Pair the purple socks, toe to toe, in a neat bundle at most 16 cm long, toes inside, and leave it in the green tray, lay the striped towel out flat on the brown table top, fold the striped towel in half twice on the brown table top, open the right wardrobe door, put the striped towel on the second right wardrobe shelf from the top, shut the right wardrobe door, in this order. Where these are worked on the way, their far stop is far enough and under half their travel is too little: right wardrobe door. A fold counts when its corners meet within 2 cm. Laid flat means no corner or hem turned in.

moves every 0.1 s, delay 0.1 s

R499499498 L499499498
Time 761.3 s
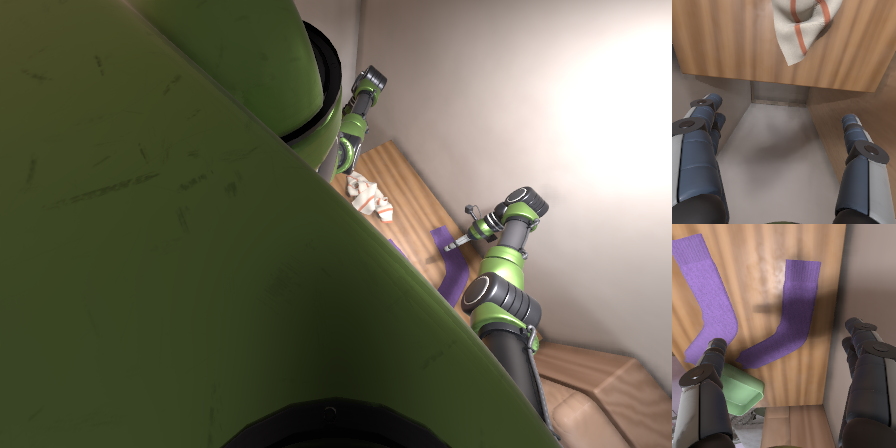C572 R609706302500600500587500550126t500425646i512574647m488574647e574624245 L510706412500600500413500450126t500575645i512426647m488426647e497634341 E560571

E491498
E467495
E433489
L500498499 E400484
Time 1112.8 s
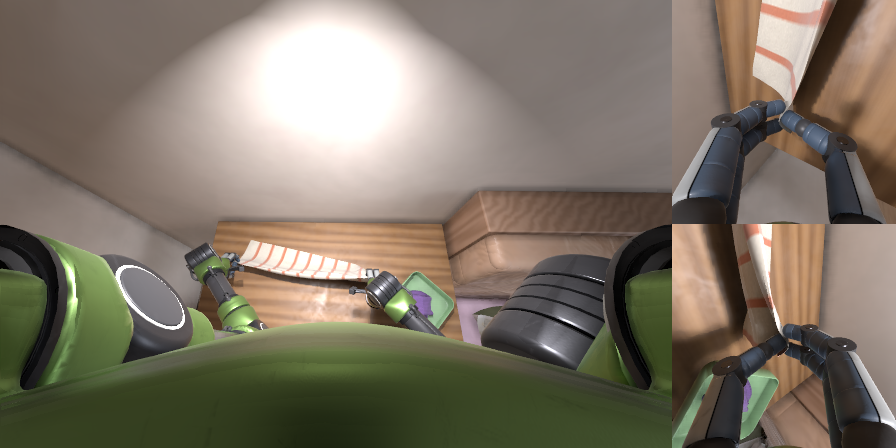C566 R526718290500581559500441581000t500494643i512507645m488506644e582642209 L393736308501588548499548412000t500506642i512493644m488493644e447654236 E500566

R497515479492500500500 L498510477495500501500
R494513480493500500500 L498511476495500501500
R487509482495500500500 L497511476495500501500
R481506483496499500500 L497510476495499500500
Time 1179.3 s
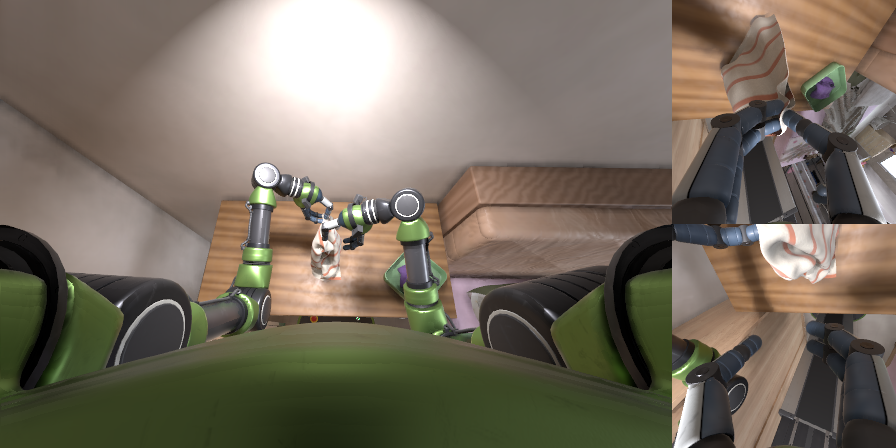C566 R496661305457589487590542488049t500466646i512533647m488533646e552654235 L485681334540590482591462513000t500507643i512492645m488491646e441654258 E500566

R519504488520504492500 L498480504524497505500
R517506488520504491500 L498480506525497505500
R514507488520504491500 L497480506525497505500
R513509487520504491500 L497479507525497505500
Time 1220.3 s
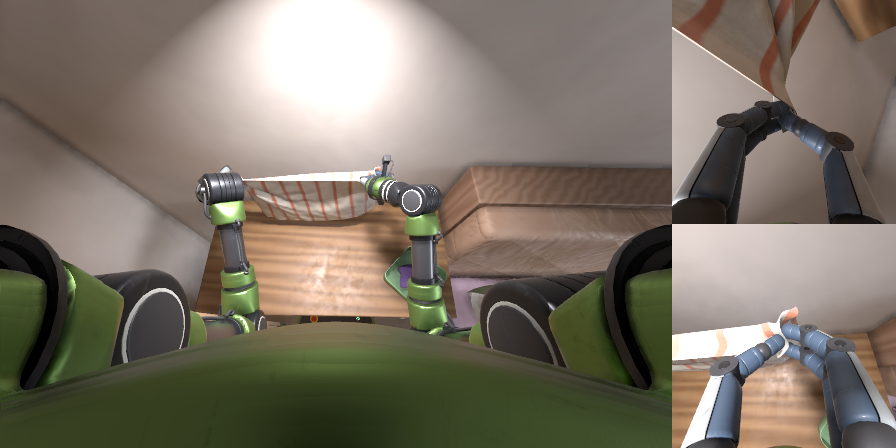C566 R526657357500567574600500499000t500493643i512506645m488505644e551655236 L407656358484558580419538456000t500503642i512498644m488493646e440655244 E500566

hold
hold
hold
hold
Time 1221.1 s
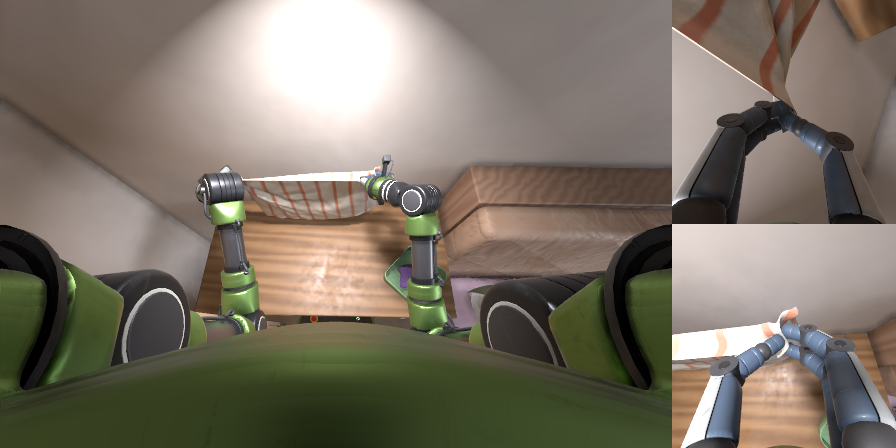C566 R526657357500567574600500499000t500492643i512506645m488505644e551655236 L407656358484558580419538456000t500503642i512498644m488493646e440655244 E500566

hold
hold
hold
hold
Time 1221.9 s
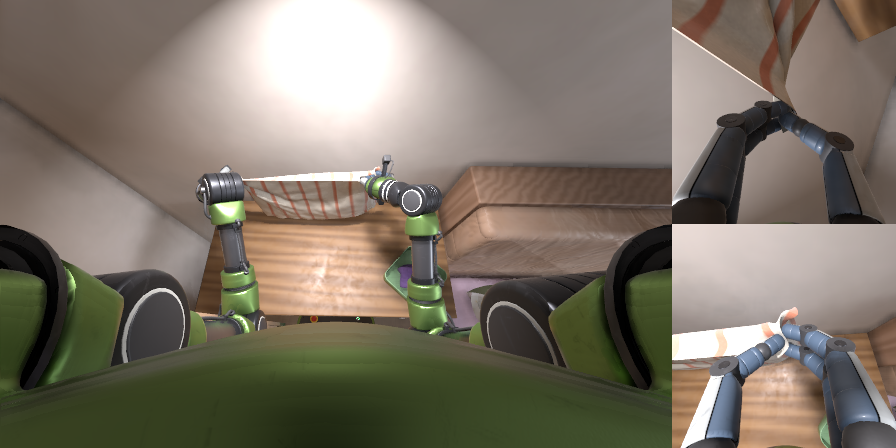C566 R526657357500567574600500499000t500492643i512506645m488505644e551655236 L407656358484558580419538456000t500503642i512498644m488493646e440655244 E500566

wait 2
R499500501 L500500501500501500500
R497500503 L502500504499502500500
R494501508 L504501508498504500500
R493502512 L505501512497505500500
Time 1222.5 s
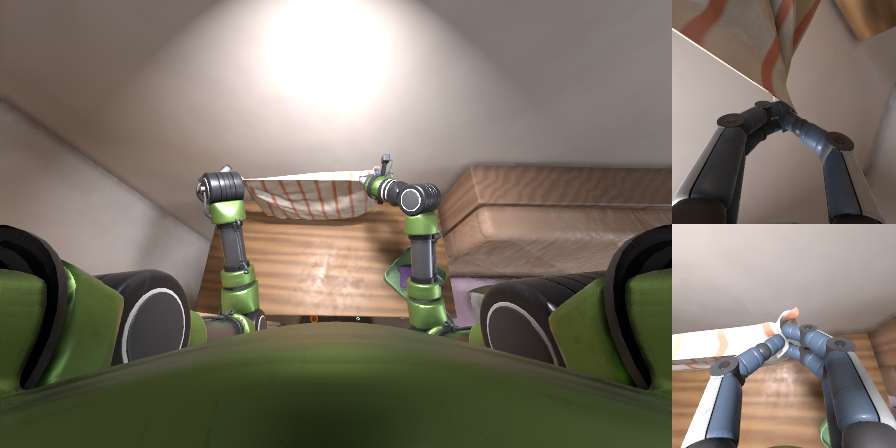C566 R525657358500567574600500499000t500493643i512506645m488505644e551655237 L407656359485558580418538457000t500503642i512498644m488493646e440655245 E500566

R494503518 L505504517497505500500
R495504523 L504505523498505500500
R497505529501500500500 L503508529
R499508534502500500500 L502510534501502500500
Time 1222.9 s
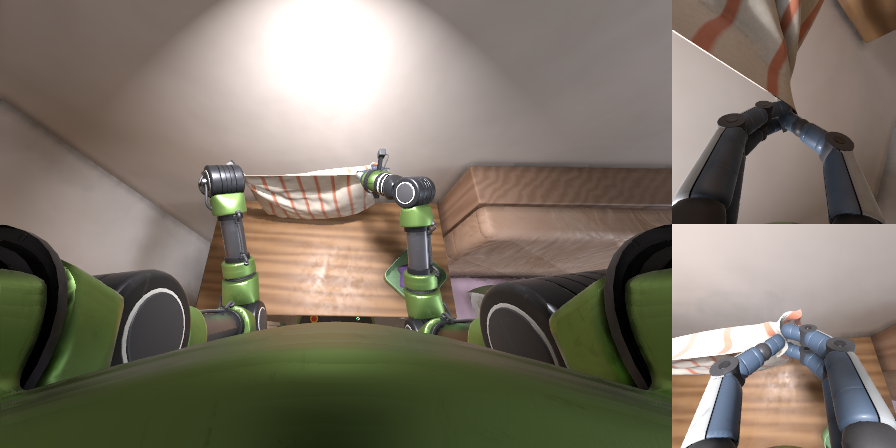C566 R524658364501567574600500499000t500493643i512506645m488505644e551655242 L409658364489560579416536460000t500503642i512498644m488493646e439655249 E500566

R501511534503500500500 L501512534502501500500
R501514531 L501514531
R501518519 L501518520
R501522507499500500500 L501522508499499499500
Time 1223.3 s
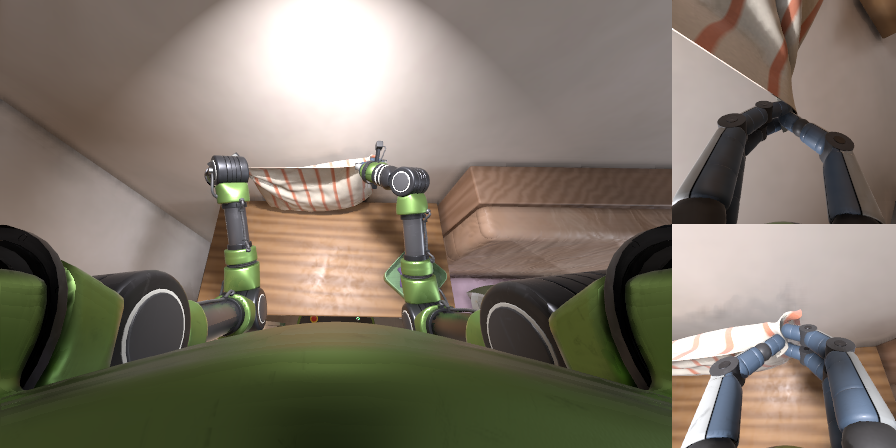C566 R523662374501565576600500499000t500493643i512506645m488505644e550655250 L409662375490559580415537462000t500503642i512499644m488493646e439654256 E500566

R501526494498500500500 L500527495498498498500
R502529485496500500500 L500530485497498497500
R502529479496500500500 L499530478496498496500
R501527474495500500500 L500527473495498496500
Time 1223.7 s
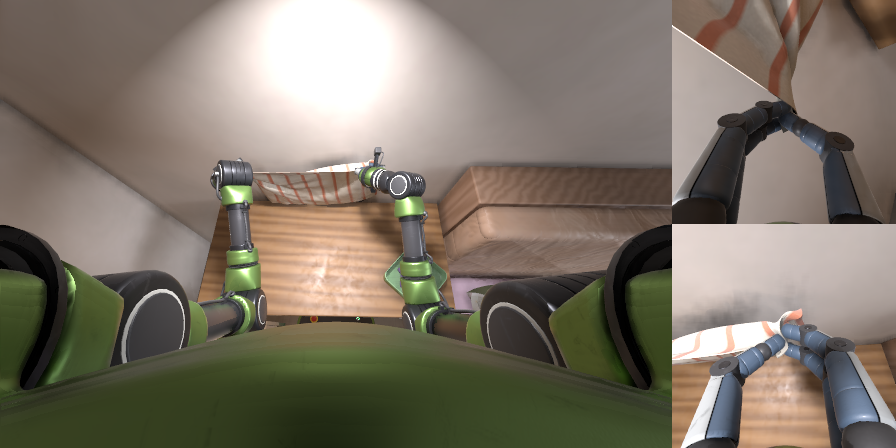C566 R524670373501567574600500499000t500493643i512506645m488505644e550655249 L409670374490561578417538460000t500503642i512499644m488493646e439654256 E500566

R500524469494500500500 L499523469495498497500
R500521465494500500500 L500520465494498497500
R501519460494500500500 L500517461494499497500
R502517456494500500500 L501516457494499498500
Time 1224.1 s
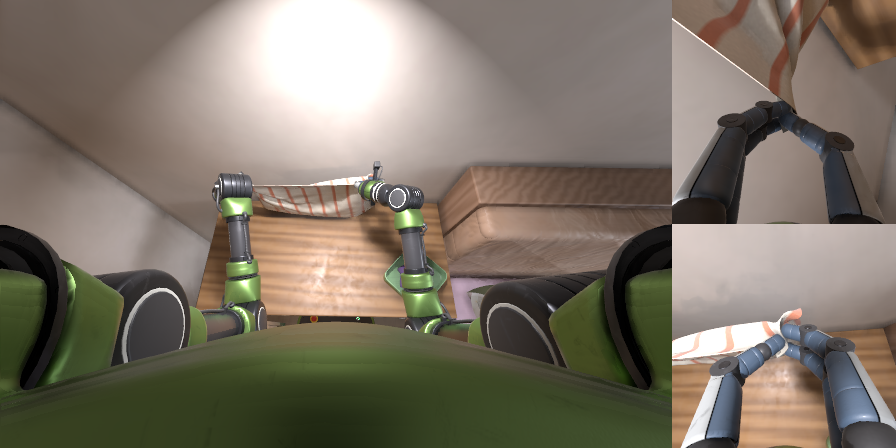C566 R524678364501572570600500499000t500493643i512506645m488505644e551655241 L409678365490566575419538456000t500503642i512499644m488493646e439655249 E500566

R502516455494500500500 L500517455494499498500
R502516455494500500500 L500519455494499498500
R500519457494500500500 L500522458494498498500
R499522460493500500500 L500525461493498498500
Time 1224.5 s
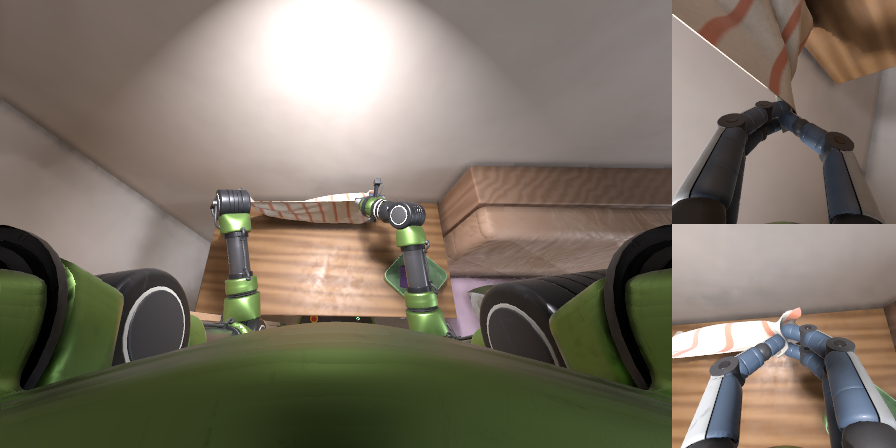C566 R524683351501576565600500499000t500493643i512506645m488505644e552654231 L409684352491571570420537452000t500503642i512499644m488493646e441655239 E500566

R499525463492500500500 L501526464493498498500
R499527465492500500500 L501527465493498497500
R499528466492500500500 L501529465492498497500
R500530466492500500500 L501531465492498497500
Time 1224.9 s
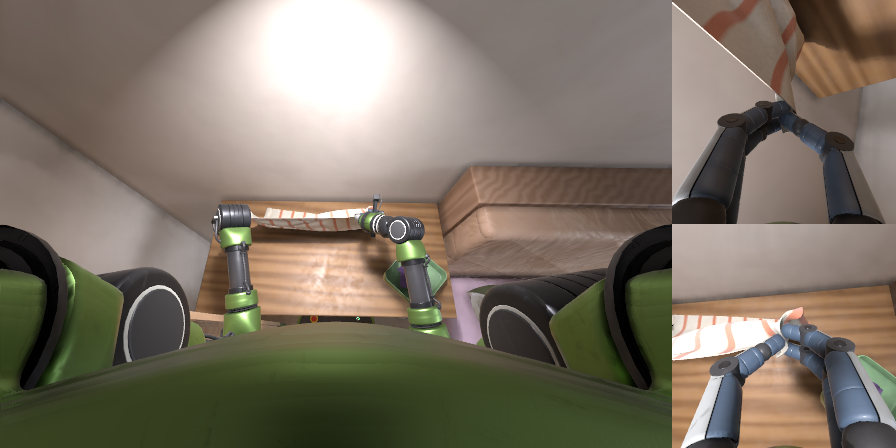C566 R524691339501581559600500499000t500493643i512506645m488505644e554652222 L409692340492576564422536448000t500503642i512499644m488493646e442654230 E500566

R500531466492500500500 L500532465492498498500
R501533465492500500500 L500532465492498498500
R500533466492500500500 L501532465492498498500
R500533467492500500500 L501533465492498498500
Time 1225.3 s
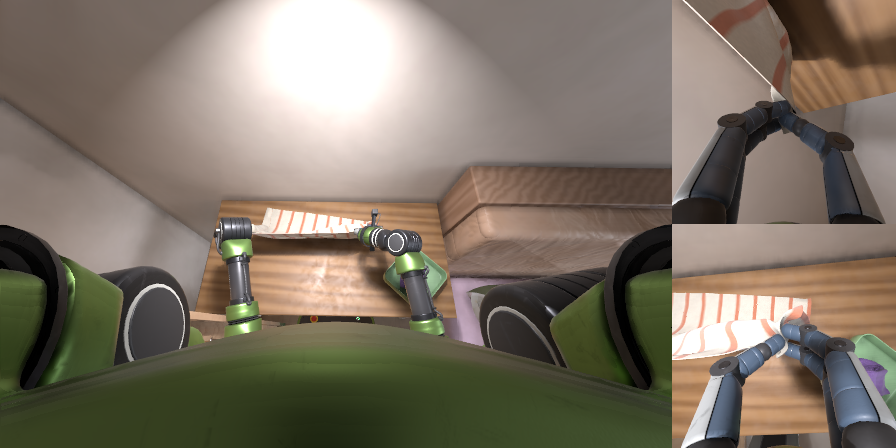C566 R524701329501586552600500499000t500493643i512506645m488505644e555650215 L409702330493581557424533443000t500503642i512499644m488493646e444653224 E500566

R500534468492500500500 L501534467492498498500
R501534468492500500500 L501534468492498497500
R501535467492500500500 L501533469492498497500
R501535465492500500500 L501531468491498497500
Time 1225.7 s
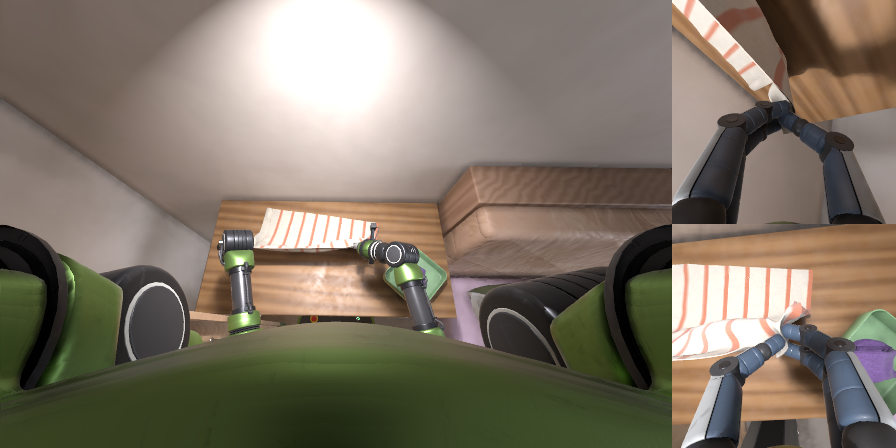C566 R524712319501590544600500499000t500493643i512506645m488505644e557648211 L409713320494586550427530439000t500503642i512499644m488493646e446651220 E500566

R500534463491500500500 L500531468490498498500
R500532463490500501500 L500531468488498498500
R501532462489500501500 L499532468487498498500
R501532463489500500500 L499532469486497498500
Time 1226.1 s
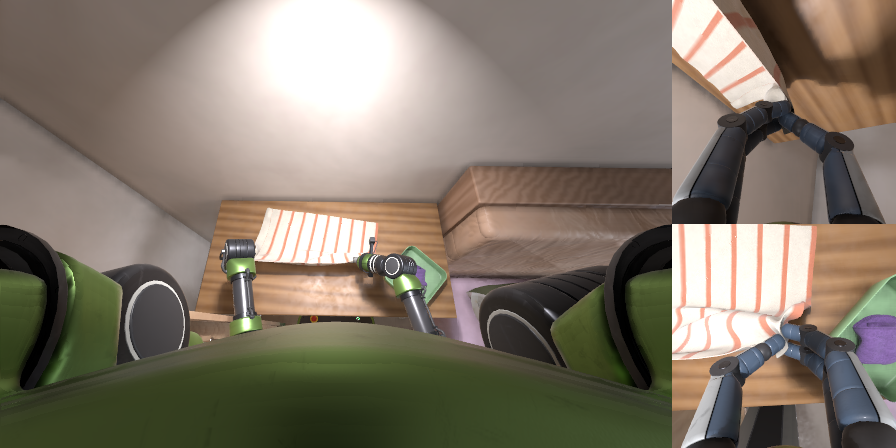C566 R524723307501594535600500499000t500493643i512506645m488505644e558647207 L410723310495591540429525435000t500503642i512499644m488493646e447651218 E500566

R502532463489500500500 L500532469486497498500
R503532464489500500500 L502532469486497498500
R503532465489500500500 L503532468486498498500
R502533466489500500500 L503533468486498497500
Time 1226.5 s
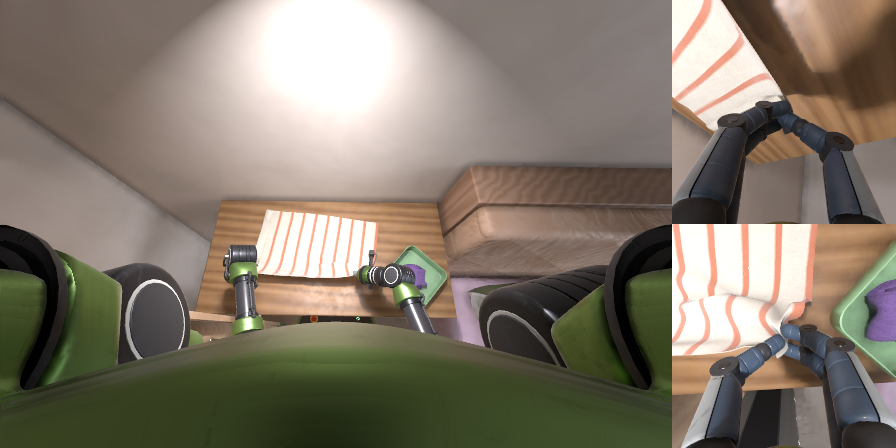C566 R524733296500597524600500499000t500493643i512506645m488505644e559646205 L410733300496596526431517429000t500502642i512498644m488492646e448651219 E500566

R501533466489500500500 L503534469486498497500m500518491
R500533466489500500500 L502534470487498497500
R501531467490500500500 L502531472487498498500
R501529469491500500500 L501527474488498498500
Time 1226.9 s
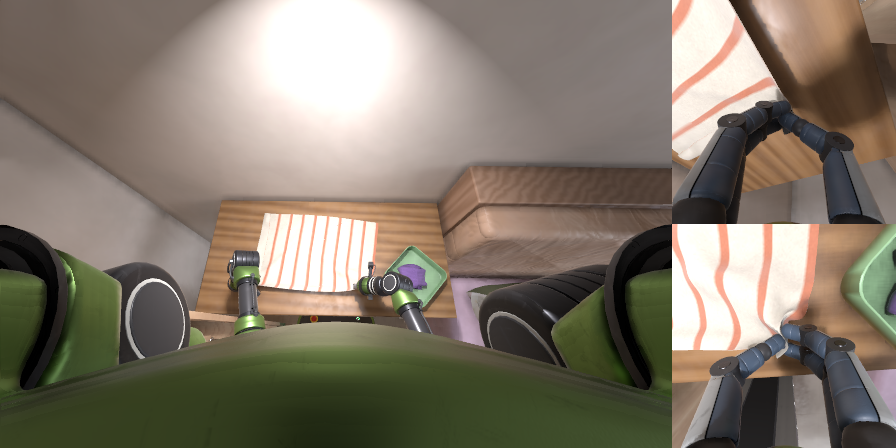C566 R525744285500599512600500499000t500493643i512506645m488505644e560646205 L411744290499599512433508426000t500502642i512498644m488493646e447652221 E500566

R502523474492500500500 L501522479490498499500
R501518479494500500500 L500517482493498499500
R501511486 L500511489495499499500
hold
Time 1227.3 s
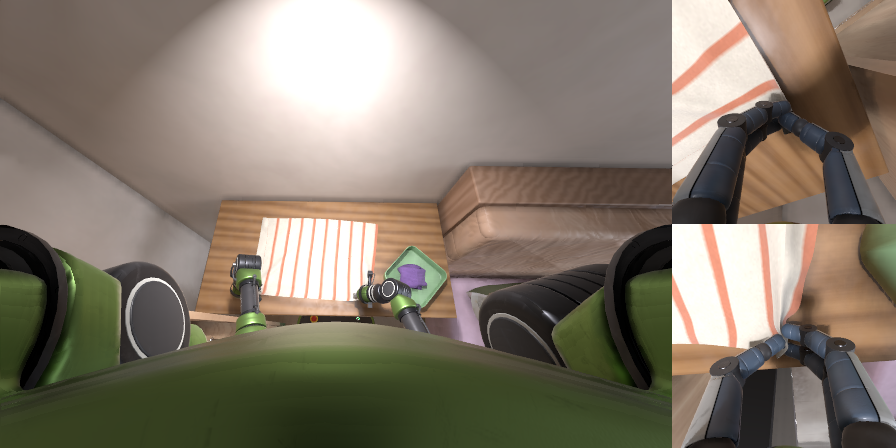C566 R525751277501600504600500499000t500493643i512506645m488505644e560646206 L411751283500600502435501424000t500502642i512498644m488493646e447652225 E500566

L500502498499500500500
R500500499
L500500499
hold
hold
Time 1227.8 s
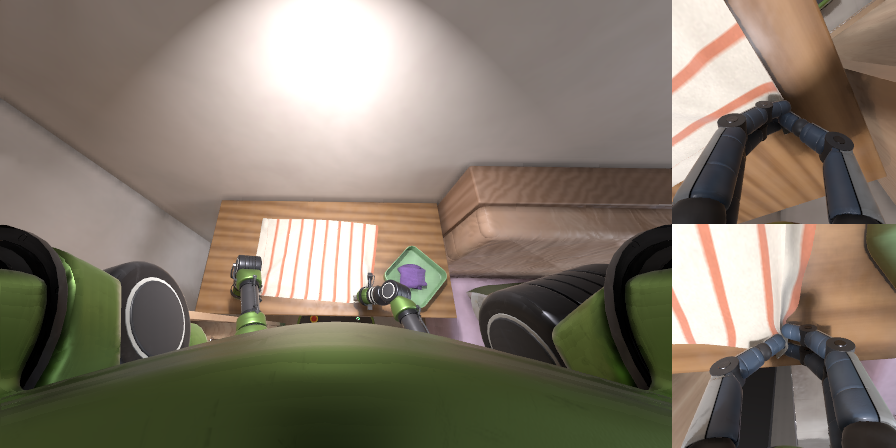C566 R525752276501600504600500499000t500493643i512506645m488505644e561646206 L411752282500600500435500424000t500502642i512498644m488493646e447653225 E500566

R501499500t500511495i500492496m500493497 L499499500t500492495i500505497m500512494
R502498500t500500499i500502500m500503501 L499498500t500502501i500496501m500502498
R503498500t500484503i500517502m500518503 L498498500t500519504i500484503m500487501
R504497500t500490503i500509502m500510502 L499497500t500512504i500490502m500494500
R503492501t500484503i500516502m500516502 L499491501t500519504i500484502m500486501
R503486501t500495501i500505500m500505500 L500484502t500505501i500494501m500496500
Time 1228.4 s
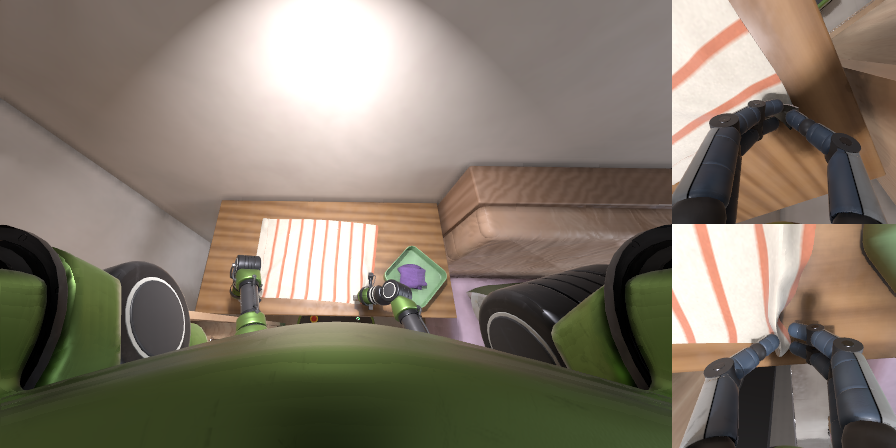C566 R526751276500600504600500499015t500483645i512516646m488516646e560646205 L410751282500600500435500424010t500514645i512488646m488486646e447653225 E500566

R502481501t500491500i500509500m500510500 L500479504t500511500i500488500m500490500
R502480500i500506500m500506500 L501478505i500491500m500492500
R501485500 L500484504t500507500
R501491499 L500491502
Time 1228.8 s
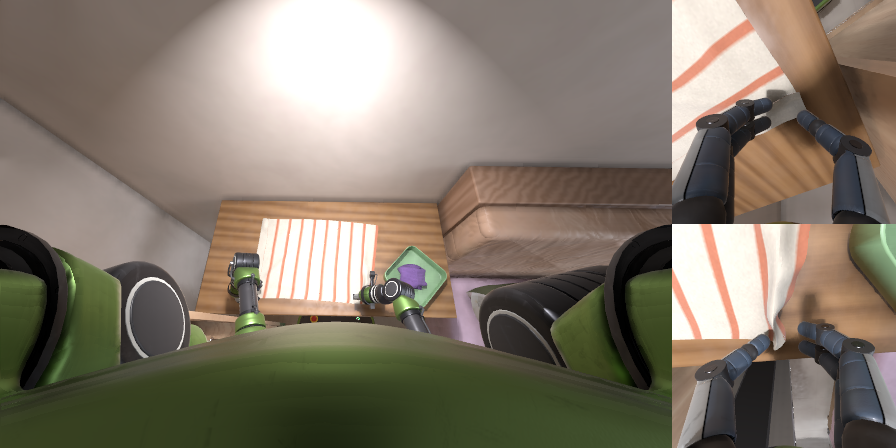C566 R527747276500600504600500499033t500474646i512525647m488525647e559645203 L410746283500600500435500424031t500525646i512477647m488477647e447652224 E500566

hold
hold
hold
hold
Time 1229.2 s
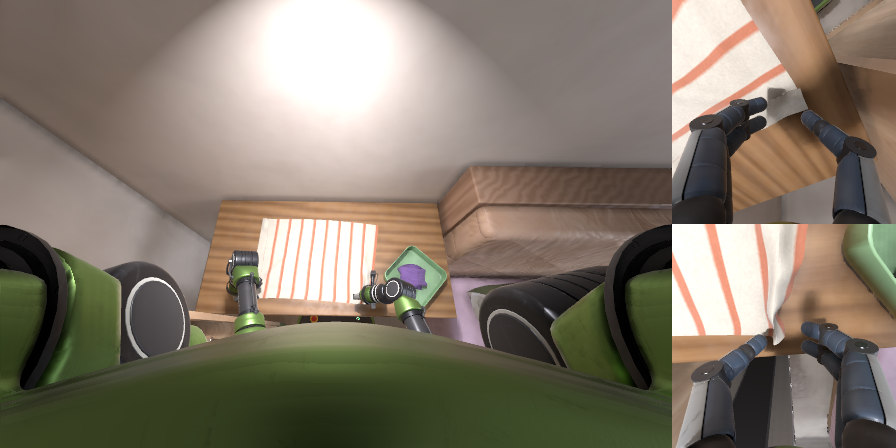C566 R527744276500600504600500499037t500472645i512527647m488527647e559644201 L410744284500600500435500424038t500528646i512473647m488473647e447652223 E500566

R497497501 L502497503501497500500
R494493501 L503494506502494499500
R490489502499500501500 L505490512503489499500
R488486502t500499500m500501500 L507486516504485499500i500499500
R485483503498501501500 L510482522505481498500
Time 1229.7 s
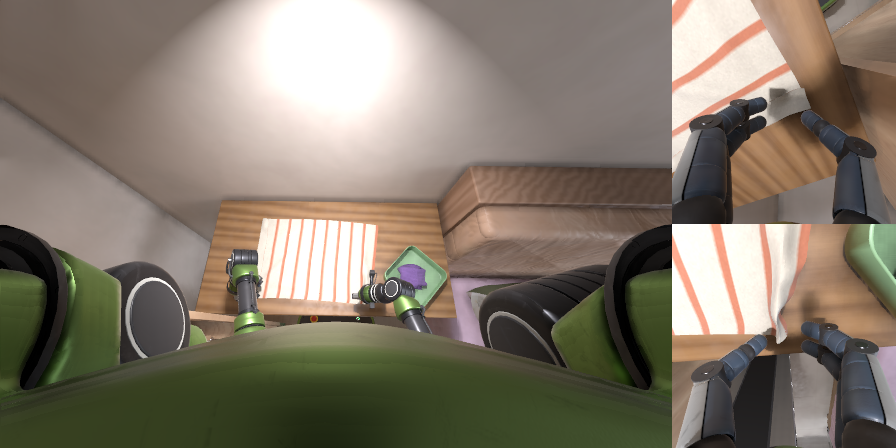C566 R525743276500600503600500499037t500472645i512527647m488527647e561644202 L411742285501600502439502421038t500528646i512473647m488473647e447652224 E500566

R483481503 L511480526506478498500
R482481503 L513480528506477498500
R481482503499501500500i500501500m500501500 L514482528506476498500t500501500m500499500
R480486503498501500500 L515485527506476497500
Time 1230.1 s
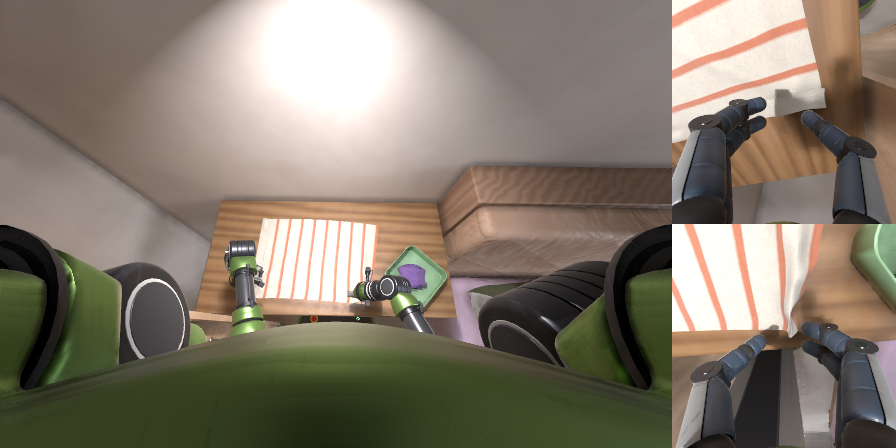C566 R521737277500600502600500498038t500471646i512527647m488527647e566644203 L414737293501600508458508410038t500528646i512473647m488473647e446653226 E500566

R479490502 L515487527506476497500
R478494502 L515490527505476497500
R477497501 L516493529504476497500
R476499502500501501500 L517496530502475497500
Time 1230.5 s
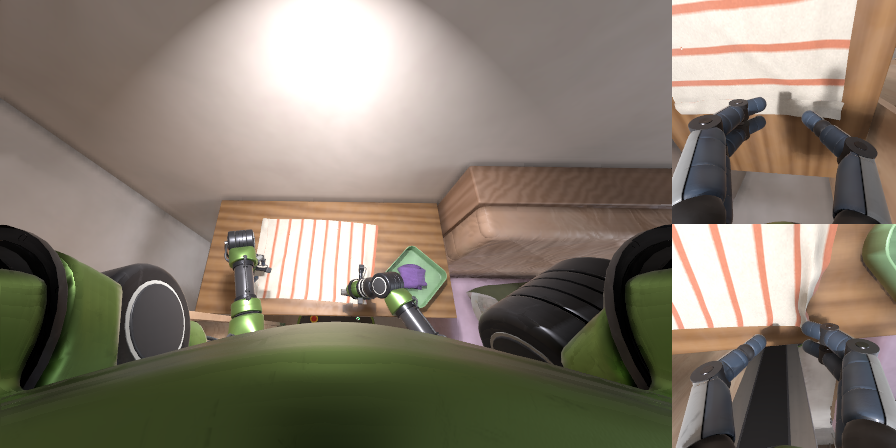C566 R514734278500600500600500497039t500471646i512528647m488528647e571645208 L419733301500599515482515403039t500529646i512473647m488472647e444654230 E500566

R475500502 L520497531501475496500
R474499502 L521497532500475496500
R474498501500501500500 L523497532500476495500
R473498501 L524497531499476495500
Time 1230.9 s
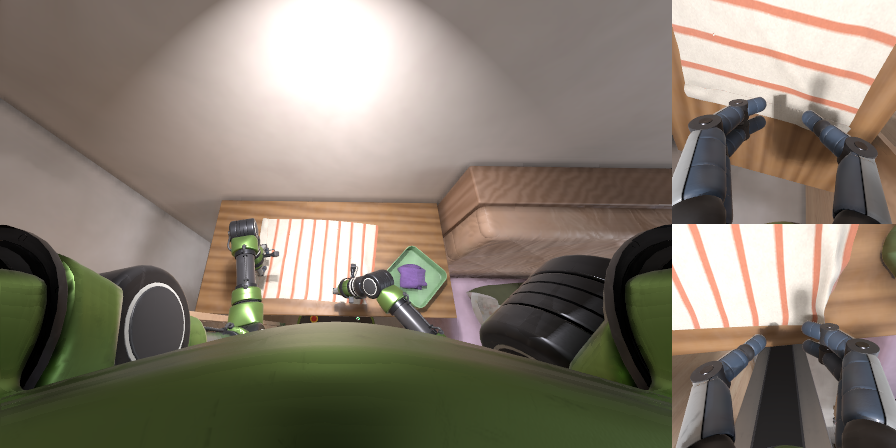C566 R507734279500600500600500497039t500471646i512528647m488528647e574647214 L425731311499599517510517402039t500529646i512473647m488472647e441655237 E500566

R473498501 L526497531499475495500
R473498501500501501500 L526497532499475495500
R474497501 L526497533500475496500
R473498501 L526497532499475496500
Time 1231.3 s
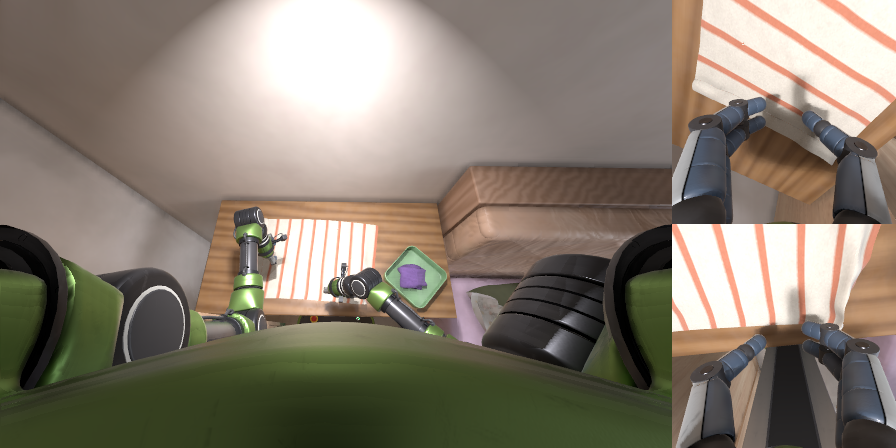C566 R498733279500600500600500496039t500471646i512528647m488528647e574649221 L432731321499599515536515408039t500529646i512473647m488472647e440655246 E500566

R473499501500501500500 L527497532499475496500
R473500501 L528498531499475495500
R473500501500501500500 L529500530500475495500
R473500501 L529500529499476496500
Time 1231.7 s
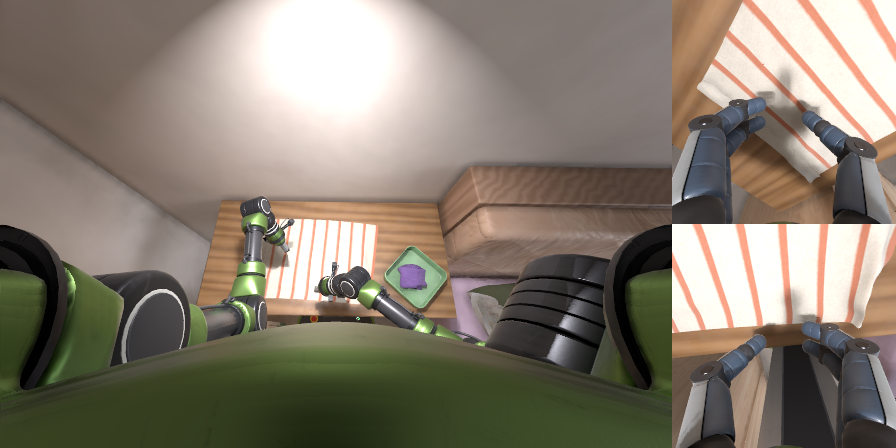C566 R490733280500600500600500495039t500471646i512528647m488528647e572651227 L441730332499599514560512421039t500529646i512473647m488472647e439654254 E500566

R473501501 L529499529498476496500
R474502501 L529501530497476497500
R475503501500501500500 L529503530497475497500
R475505501 L531506530496475498500
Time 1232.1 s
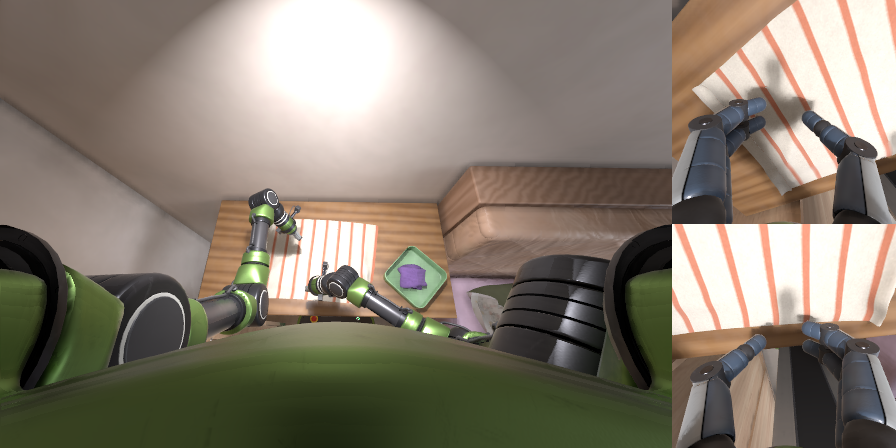C566 R482733280500600500600500494039t500471646i512528647m488528647e568652232 L450730341499599512579508439039t500529646i512473647m488472647e439653261 E500566

R476506502 L532507529496475498500
R475507501 L533509528495476498500
R474506502500501501500 L533510527495476498500
R475506501 L532511525496477498500
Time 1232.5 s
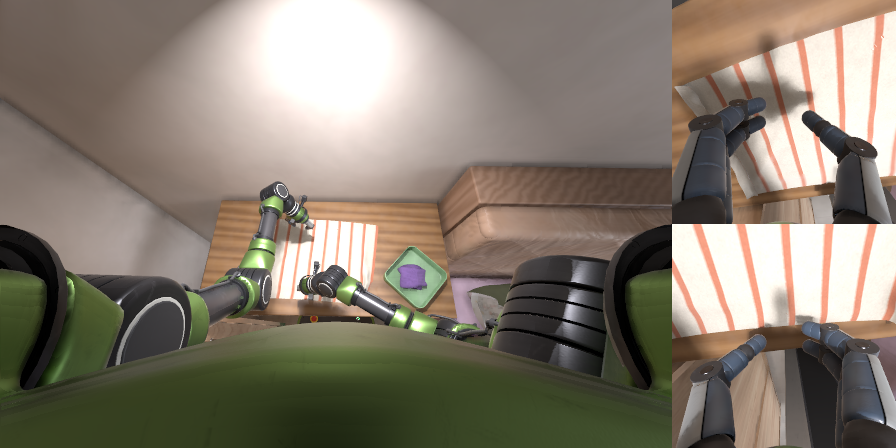C566 R474735281500600500600500493039t500471646i512528647m488528647e562654237 L459733350498600506592504462039t500529646i512473647m488472647e441651271 E500566

R478506501 L529510522496479498500
R483506500 L524508517497482498500
R487504500 L518505513498486498500
R492502500 L511503507
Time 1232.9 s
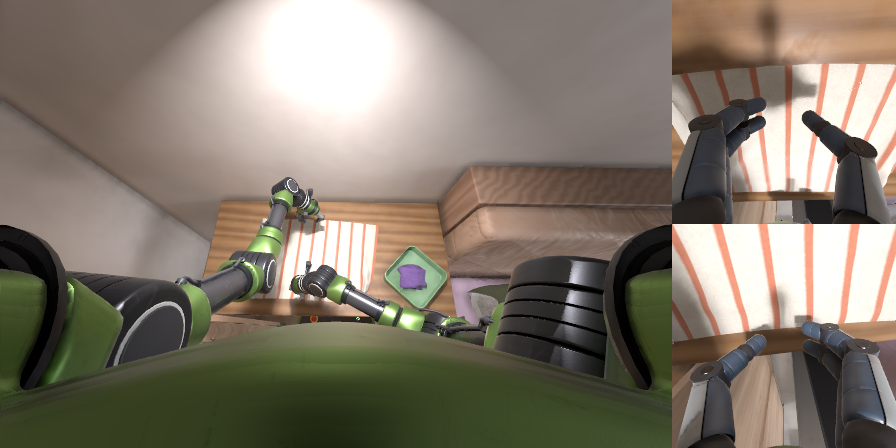C566 R467737281500600500600500493039t500471646i512528647m488528647e557655240 L468736358499600501599501484039t500529646i512473647m488472647e444647280 E500566

hold
hold
hold
R500500499 L501499500500500500500
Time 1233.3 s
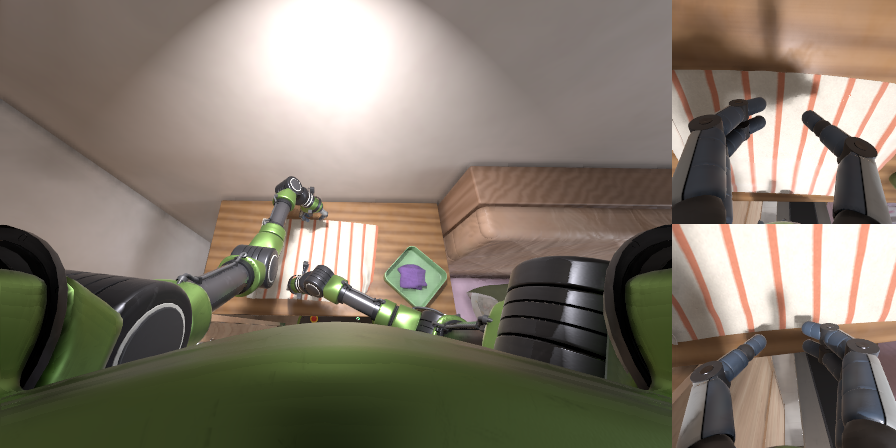C566 R465738282499600500600501493039t500471646i512528647m488528647e555655241 L471737360500600500600500492039t500529646i512473647m488472647e444646282 E500566

hold
hold
R500500499 L500500499
R500505499e499505500 L500504499e500505501
